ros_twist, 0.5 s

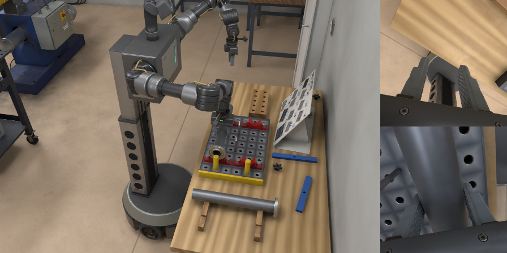R 450 -150 969, 0 0 -100, -100 -7 0, 51. L 376 383 1083, 0 0 -100, 42 -91 0, 39. Base. Camera 767 -1583 2238, -25 73 -64, 95 30 -3

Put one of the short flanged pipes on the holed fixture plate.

right_twist: {linear: {x: 0.000, y: -0.002, z: -0.052}, angular: {x: -0.01, y: -0.01, z: 0.00}}
right_gripper: {position: 0.041}
left_twist: {linear: {x: 0.000, y: 0.000, z: 0.000}, angular: {x: 0.00, y: 0.00, z: 0.00}}
left_gripper: {position: 0.039}
cmd_vel: {linear: {x: 0.000, y: 0.000}, angular: {z: 0.000}}
